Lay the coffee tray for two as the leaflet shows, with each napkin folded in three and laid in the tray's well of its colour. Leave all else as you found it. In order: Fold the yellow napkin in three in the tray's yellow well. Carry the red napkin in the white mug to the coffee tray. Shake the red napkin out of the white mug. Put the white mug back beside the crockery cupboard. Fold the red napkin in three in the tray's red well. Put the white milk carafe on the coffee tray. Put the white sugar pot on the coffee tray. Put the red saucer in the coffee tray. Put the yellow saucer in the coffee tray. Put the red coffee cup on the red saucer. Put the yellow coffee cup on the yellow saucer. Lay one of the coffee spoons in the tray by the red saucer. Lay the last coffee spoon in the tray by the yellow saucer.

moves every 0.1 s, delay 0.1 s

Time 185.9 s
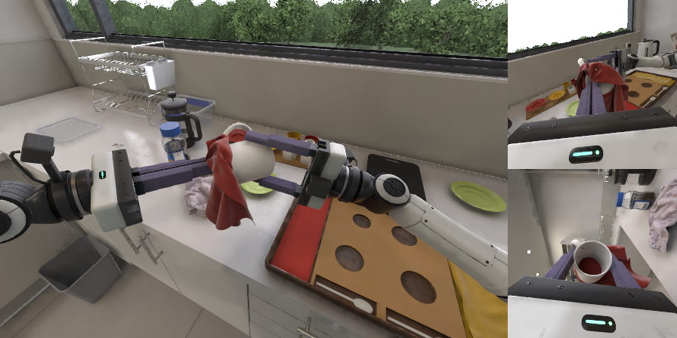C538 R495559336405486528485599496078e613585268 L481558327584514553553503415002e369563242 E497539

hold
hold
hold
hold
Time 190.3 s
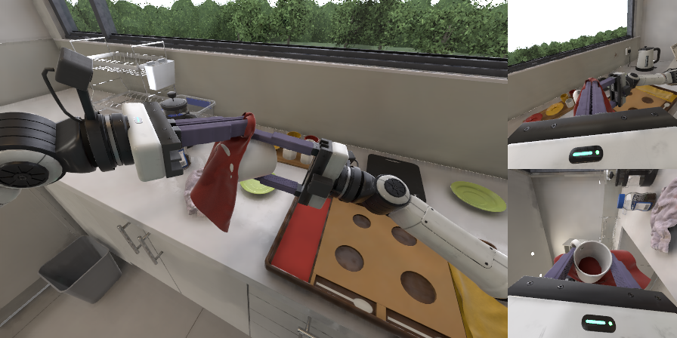C538 R496558337406484529482598495078e612586268 L499539331584515553553504415002e381564267 E497539

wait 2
L505497502
L506498503
L507498504
L507498504
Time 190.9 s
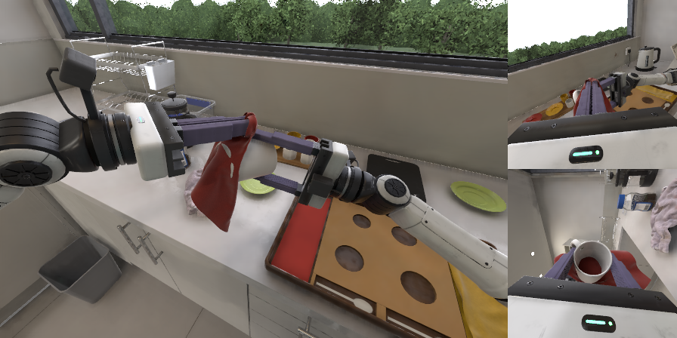C538 R496558338406484529482598495078e612586267 L500540332584515553553504415002e382565268 E497539

L507497504
L507498503
L508499503
L508499503
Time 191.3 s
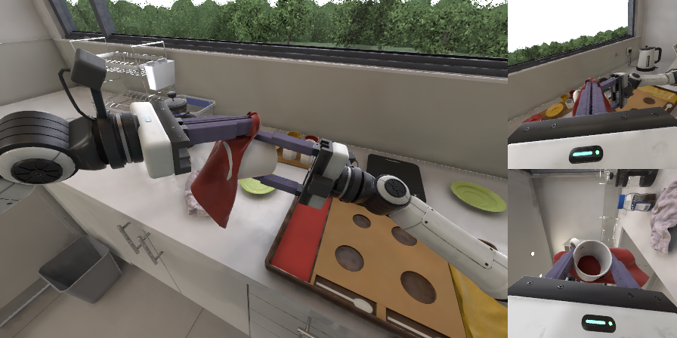C538 R496558338406484529482598495078e612587267 L501540333584515553553504415002e384565269 E497539

L508498504
L508498504
L509498504
L509499503
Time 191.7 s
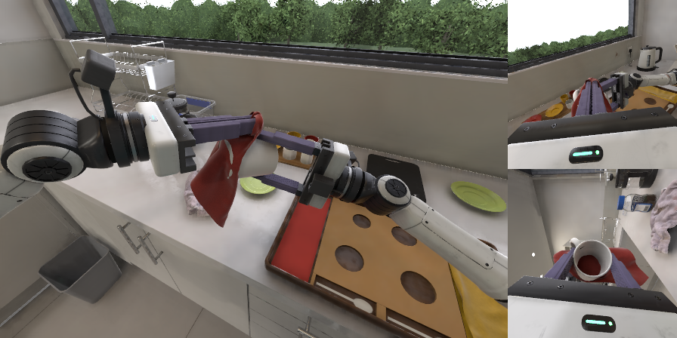C538 R497558338406483530481598495078e612587267 L502540335584515553553504415002e385566271 E497539

hold
R493502494502498497490 L506498501
R493502494502498497490
R493502494501498496490
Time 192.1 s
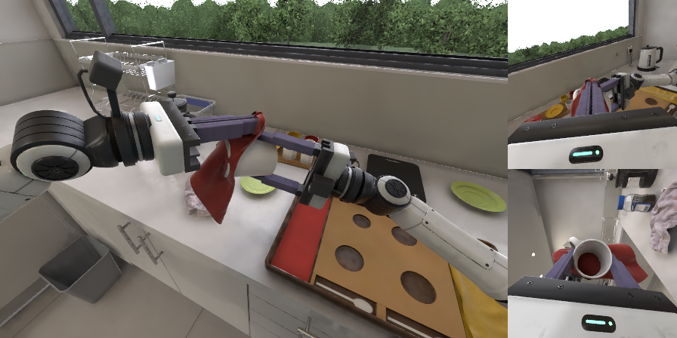C538 R497558338406483530481598495078e612587267 L503541335584515553553504415002e386566271 E497539

hold
hold
hold
hold
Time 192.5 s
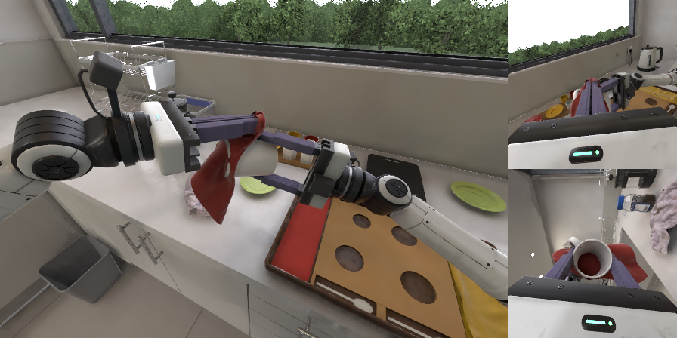C538 R497558338406484530482598495078e613586267 L503541335584515553553504415002e386566271 E497539

hold
hold
hold
hold
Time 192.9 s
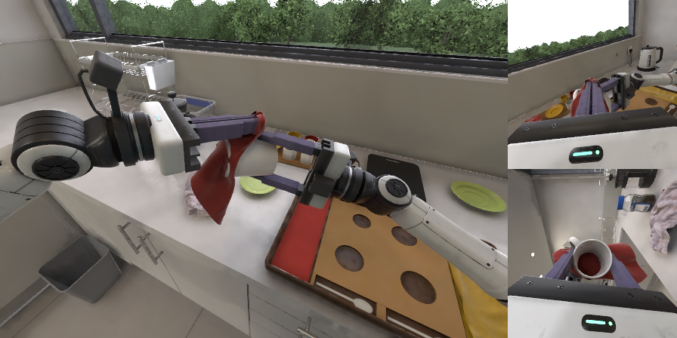C538 R497558338406484530482598495078e613586267 L503541335584515553553504415002e386566271 E497539

hold
L501497498
L498496496
L496496495
L495497495
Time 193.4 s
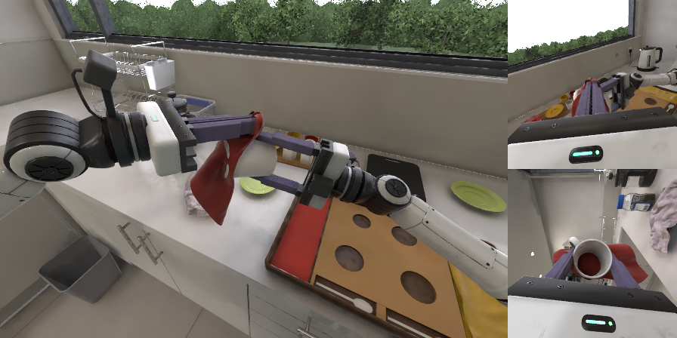C538 R496558337406485529482598495078e613586267 L501540334584514553553504415002e384565269 E497539

R496501497 L495496495
R497501498501499499500 L494494495
L494493496
L494493495
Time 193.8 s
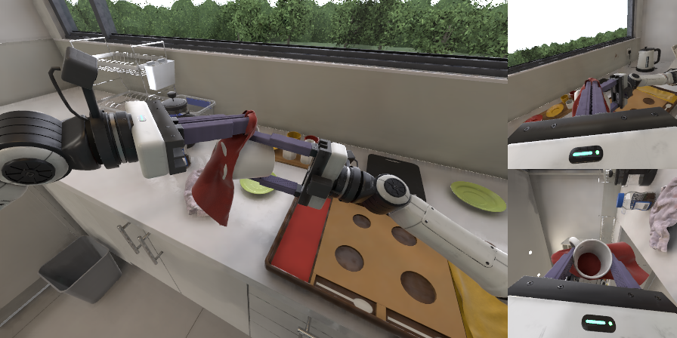C538 R495559337405485528483599496078e612586268 L499538332584514553553504415002e381564267 E497539

L493493495
L494493495
L497495497
L499497498
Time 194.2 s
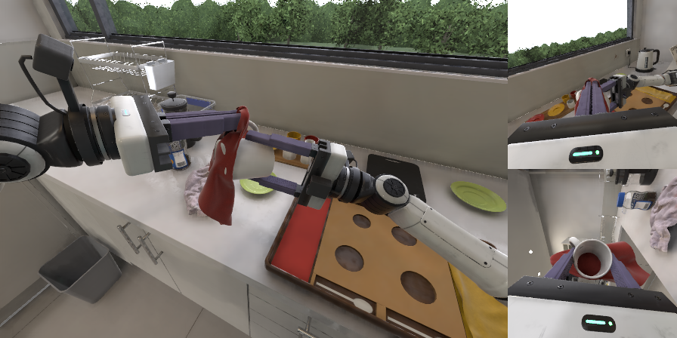C538 R495558336405485528483599496078e612586268 L496536331584514553553504415002e379562265 E497539

hold
hold
hold
hold
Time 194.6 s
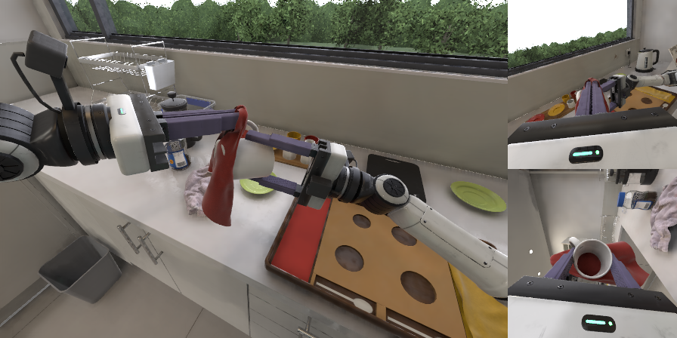C538 R495558336405485527483599496078e612586268 L496536330584514552553504415002e379562265 E497539

hold
hold
hold
hold
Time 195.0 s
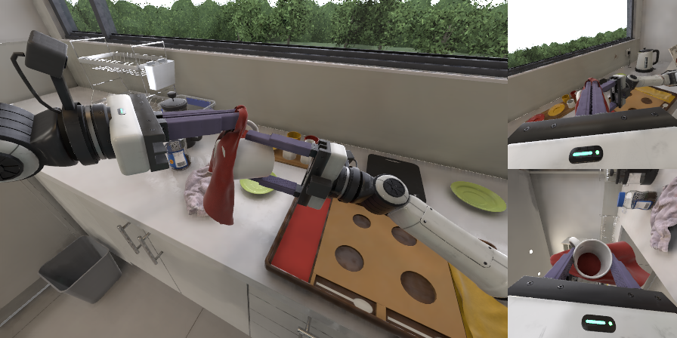C538 R495558336405485527483598496078e612586268 L496536330584514552553504415002e379562265 E497539

hold
hold
R500500500500500500500
hold
hold
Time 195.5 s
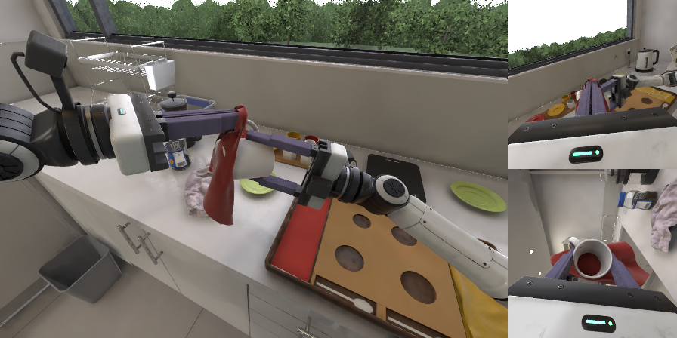C538 R495558336405484527483598496078e612587268 L496536330584514552552504415002e379562265 E497539

R499500500
R499500500500500499514
hold
R500501500500500499508
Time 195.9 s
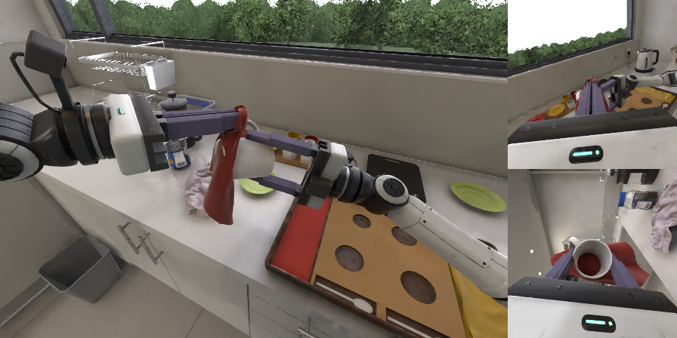C538 R495558336405484527483598496078e612586268 L496536330584514552552504415002e379562265 E497539

hold
hold
hold
hold
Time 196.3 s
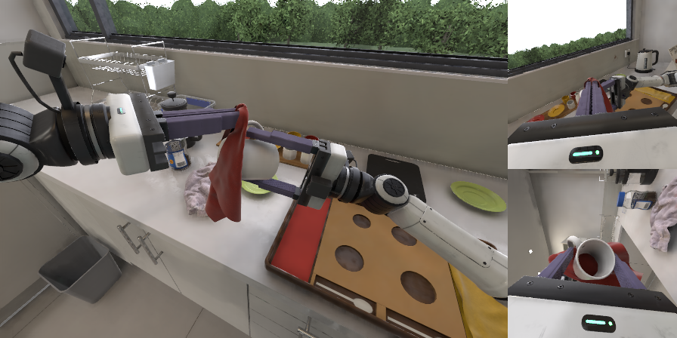C538 R495559336405485527483599496086e612586268 L496535330584513552552504415002e379562265 E497539

hold
R500499500500500500506
hold
hold
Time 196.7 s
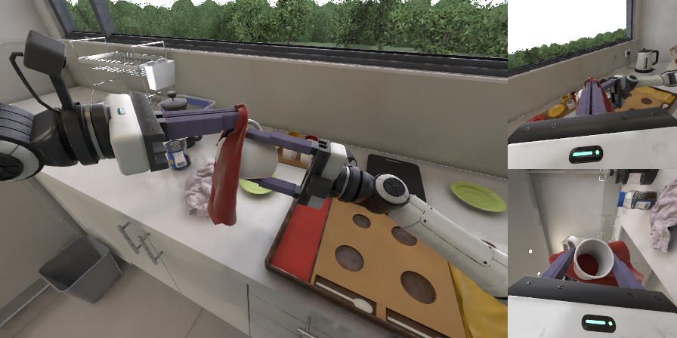C538 R495558336405485527484599496086e612586268 L496536330584513552552504415002e379562265 E497539

hold
hold
hold
R500500499500500500508
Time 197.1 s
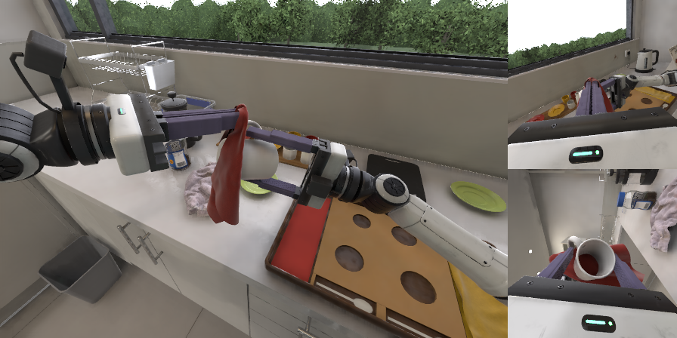C538 R495558336405485527484599496092e612586268 L496536330584513552552504415002e379562265 E497539

hold
R500500500500500501508
hold
R500500500500500500508
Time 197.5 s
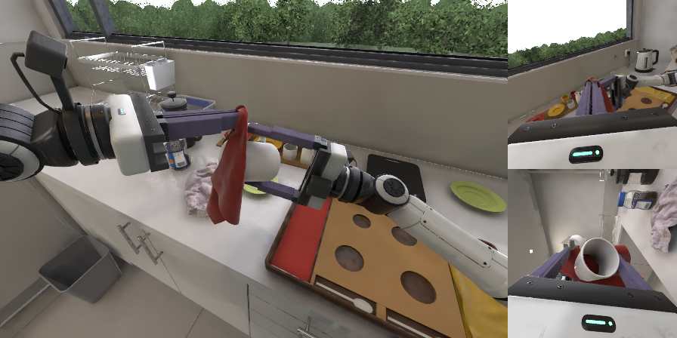C538 R495558336405484527483598496108e612587268 L496536330584514552552504415002e379562265 E497539

hold
R500500500500500500508
hold
R500500500500500500504
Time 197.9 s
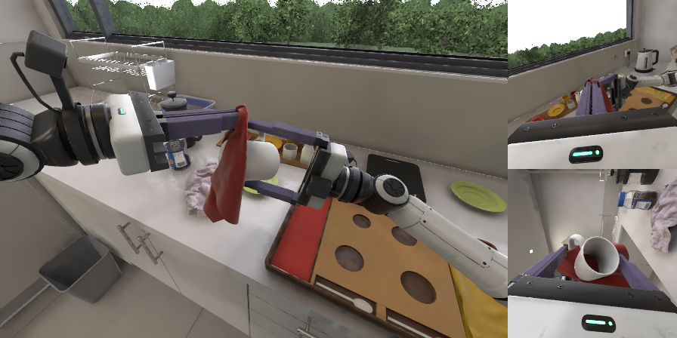C538 R495558336405485527483598496124e612587268 L496536330584514552552504415002e379562265 E497539

hold
hold
hold
hold
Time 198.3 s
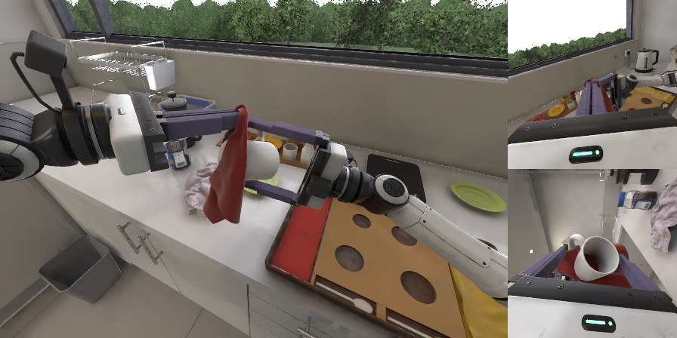C538 R495558336405485527483598496128e612586268 L496536330584514552552504415002e379562265 E497539

hold
hold
hold
hold
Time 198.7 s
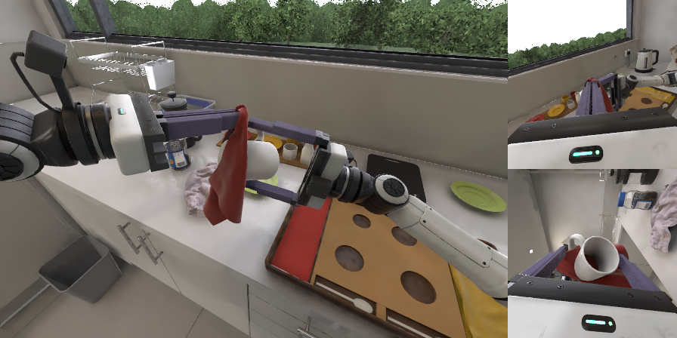C538 R495558336405485527483598496128e612586268 L496536330584514552552504415002e379562265 E497539

hold
hold
hold
hold
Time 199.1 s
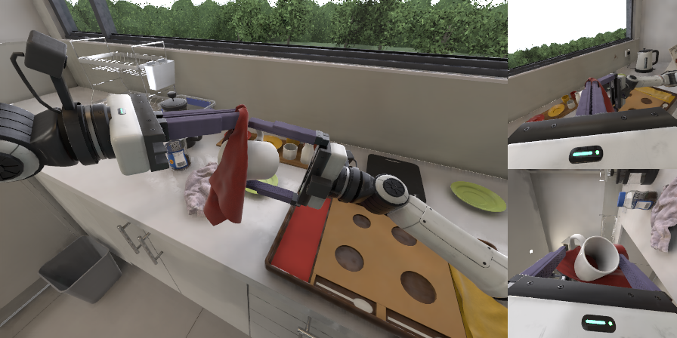C538 R495558336405485527483598496128e612586268 L496536330584514552552504415002e379562265 E497539

hold
hold
hold
hold
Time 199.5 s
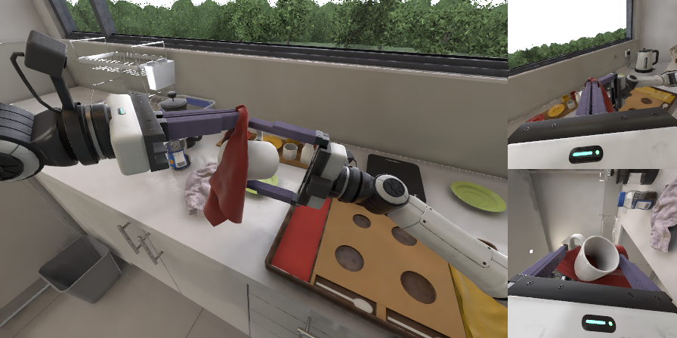C538 R495558336405485527483598496128e612586268 L496536330584514552552504415002e379562265 E497539

R503501498500500499500
R508502497
R517503495500500499500
R524504493
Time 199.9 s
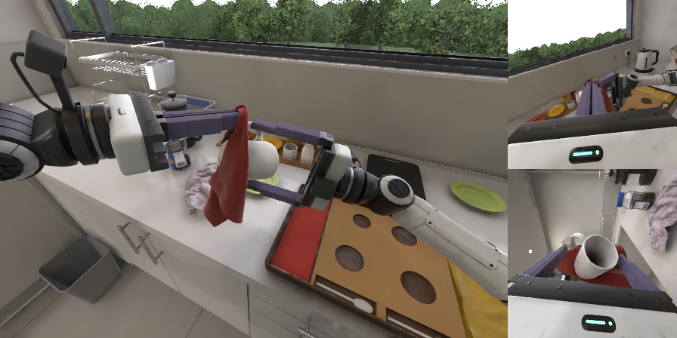C538 R499559335405486527484599496128e615586265 L496536330584514552552504415002e379562265 E497539

R527503491
R526503492
R521504494504499497500 L501498501
R514505496509499494500 L501497503
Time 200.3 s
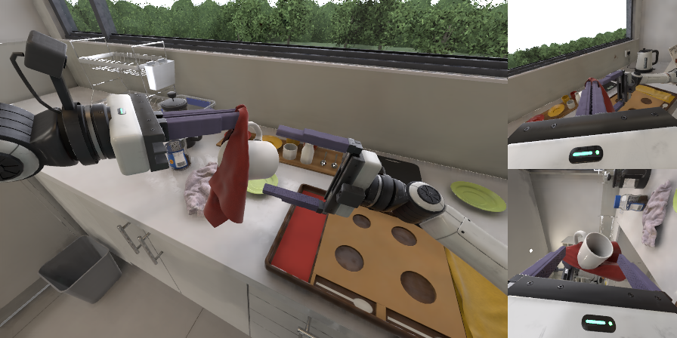C538 R510561332404487527486599499128e620585256 L496535330584514552552504415002e379562265 E497539

R509504498512499493500 L501496503
R506504498513498492496 L501496503
R504504499513498492500 L501495503
R503505499513498492500e503493504 L502495503
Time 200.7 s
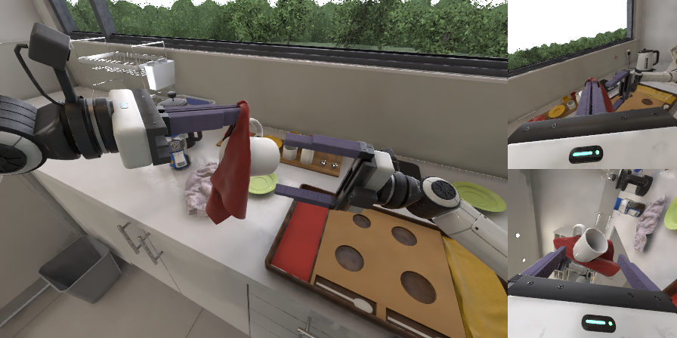C538 R513563331403494523497598517128e621584256 L496534332584514552552504415002e380562267 E497539

R503505499513498491506e504492504 L502495503
R504504499513498491500e503494504 L502495503
R504504499513498491500 L501495503
R504504499513498491500 L501496503
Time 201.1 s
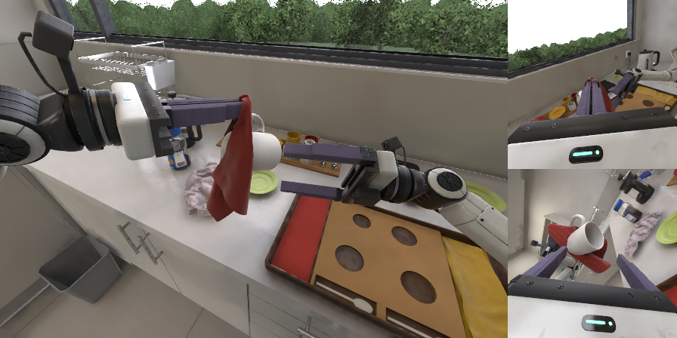C538 R515564331402502519509592537124e622581258 L497532333584514552552504415002e381561269 E497539

R504505499513498491500 L501496503
R504505500514498492496 L501495503
R504504500514498492500 L501495503
R503504500513498491500 L502495503
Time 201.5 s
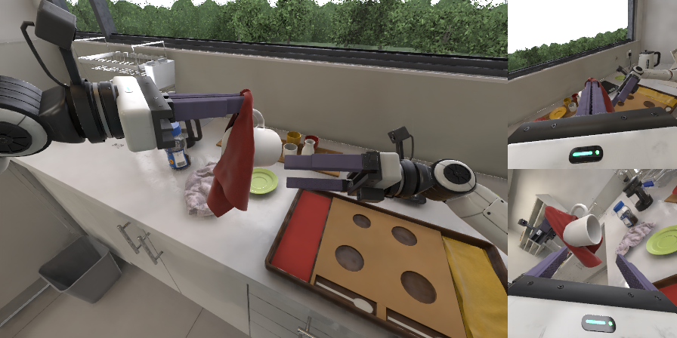C538 R517566331402511518519581556120e623579259 L498531335584514552552504415002e383560270 E497539

R503505499513498491500 L502495503
R503505500513498492500 L501496504
R502505500513498492500 L501496504
R502505501513498491500 L502496503
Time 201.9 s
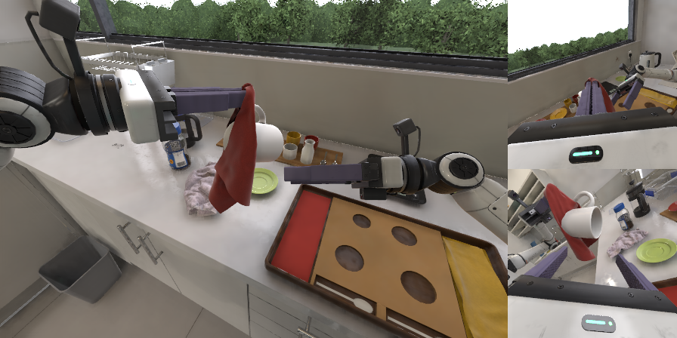C538 R517568331404520518526564572120e623577260 L498529336584514552552504415002e384560272 E497539

R502505500513498491500 L502495502
R502505500513498491500 L501495503
R501506500513498491500 L501496503
R501505501513498492496 L501496503
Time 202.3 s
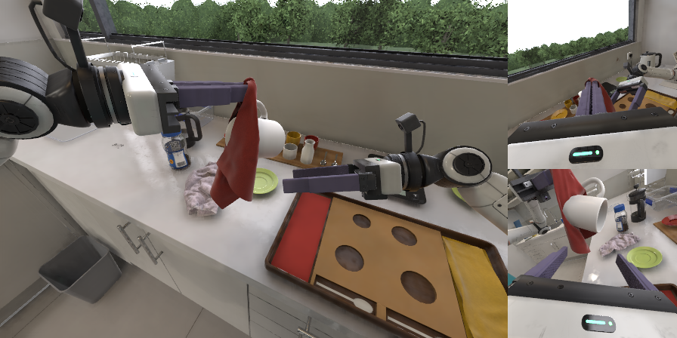C538 R518571331406529520531544584120e624576261 L499527338584514552552504415002e385559274 E497539

R501505502514499492500e503493500 L501496503
R500505501514499492500 L502495503
R500505500513498491506 L502495503
R501505501513498491500 L501496503
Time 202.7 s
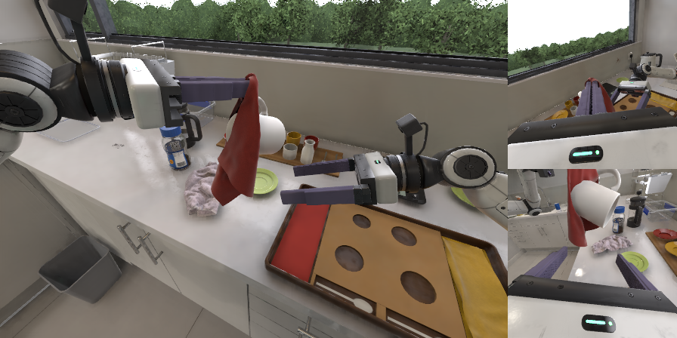C538 R518573331410536524533522592116e625573261 L500526339584514552552504415002e386558275 E497539

R501505501512498492500 L501496503
R501504501511498493500 L501496503
R501503501509499495500 L501497502
R500502501506499496500 L501498501
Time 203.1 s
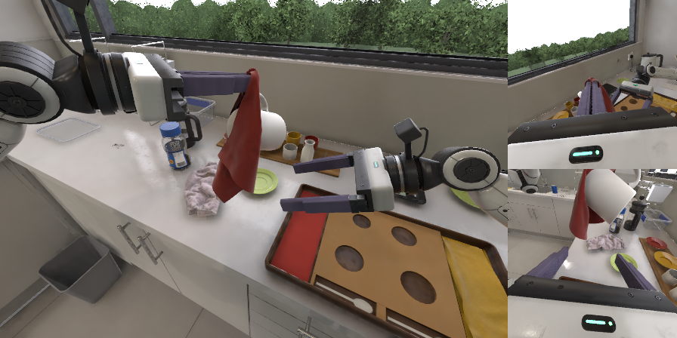C538 R519575332413540529532502595116e626572260 L500525340584514552552504415002e387558276 E497539

R500501500
hold
hold
hold
